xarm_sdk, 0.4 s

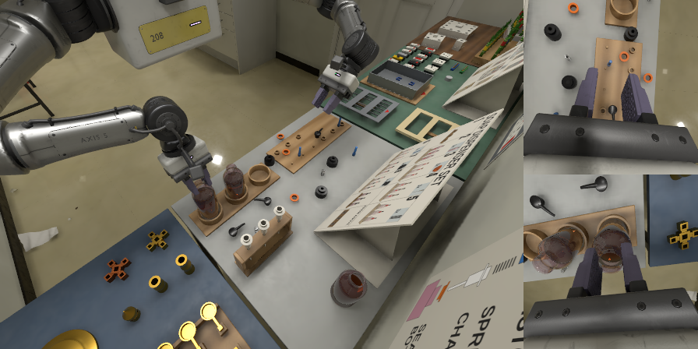R 428 -215 156, 26 0 -97, 0 -100 0, 27. L 470 201 182, -5 -70 -71, -100 7 0, 32. Base. Camera 789 -329 608, -47 41 -78, 69 73 -3
right.set_servo_cartesian([428.2, -215.4, 155.5, -179.9, -15.1, 0.2])
right.set_gripper_position(244)
left.set_servo_cartesian([469.9, 200.6, 182.1, -180.0, -44.9, -93.8])
left.set_gripper_position(293)
base.move(0.0, 0.0, 0.0)

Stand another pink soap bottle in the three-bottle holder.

right.set_servo_cartesian([428.4, -215.3, 146.8, -179.9, -15.1, 0.2])
right.set_gripper_position(0)
left.set_servo_cartesian([470.1, 200.6, 182.1, -180.0, -44.9, -93.8])
